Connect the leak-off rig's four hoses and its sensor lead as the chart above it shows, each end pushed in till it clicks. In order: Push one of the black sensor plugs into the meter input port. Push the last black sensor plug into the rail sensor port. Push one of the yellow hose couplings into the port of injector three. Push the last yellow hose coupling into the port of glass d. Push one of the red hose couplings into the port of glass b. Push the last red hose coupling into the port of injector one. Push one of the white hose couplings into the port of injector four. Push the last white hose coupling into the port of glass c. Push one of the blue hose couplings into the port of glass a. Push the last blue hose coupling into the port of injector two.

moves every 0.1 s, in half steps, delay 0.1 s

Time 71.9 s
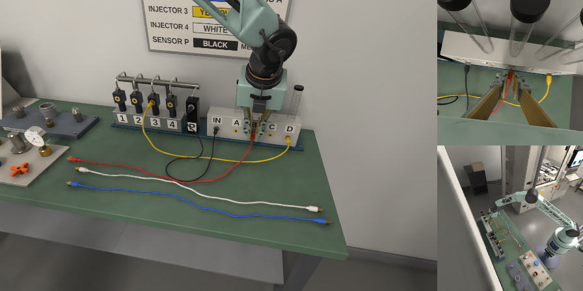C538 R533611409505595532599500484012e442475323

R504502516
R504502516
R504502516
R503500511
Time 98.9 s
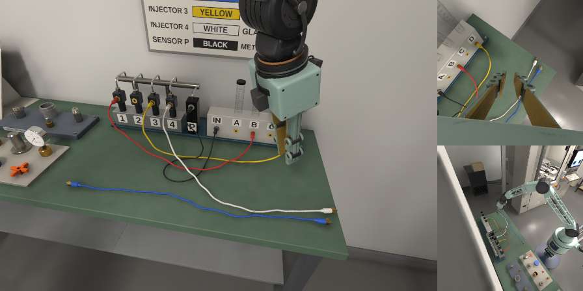C538 R549592360530594515531505405026e434451301

R584546444500526494500
R578546449499522496500
R571544455499520496500
R553534467500514494500
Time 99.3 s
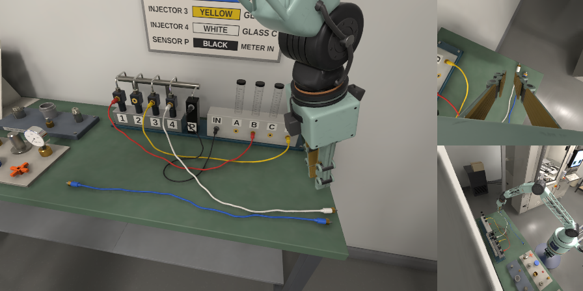C538 R566601348532594509513505401026e446462299

R536522477500510494500
R518510488
hold
hold
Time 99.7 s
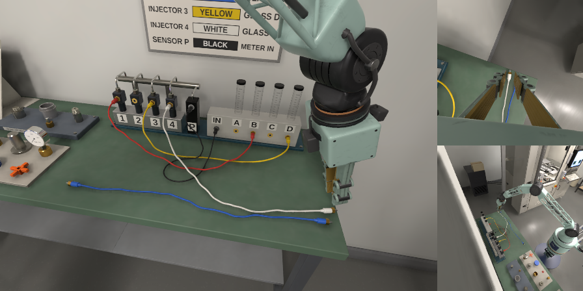C538 R575606343534594507505506400026e451468297

hold
hold
hold
R499524502500502500500
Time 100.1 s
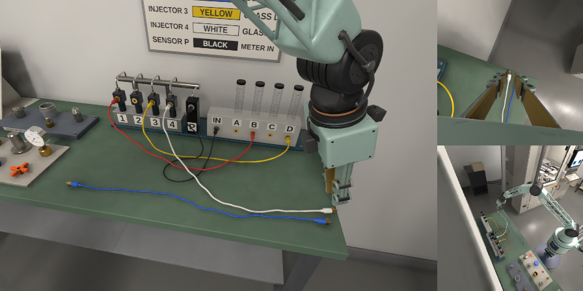C538 R575607343535593507505505400026e451468298

R501550504
R501568504500502500500
R501560504500502500500
R499546504
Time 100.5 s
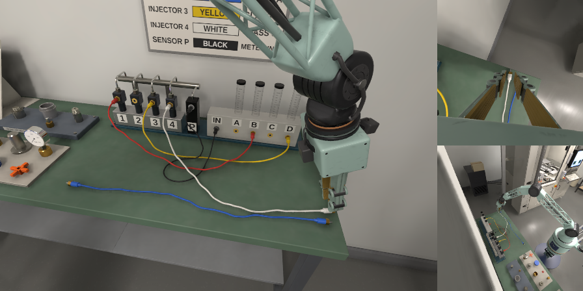C538 R575615344535593506504505400026e454472299

R501532502
R498514499
hold
R500504500
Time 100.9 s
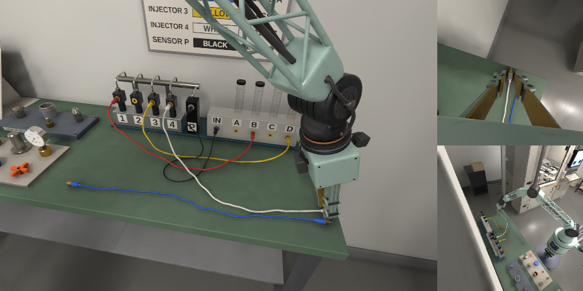C538 R575622344535593506503505400026e455476301

hold
R500504500500500500474
hold
hold
hold
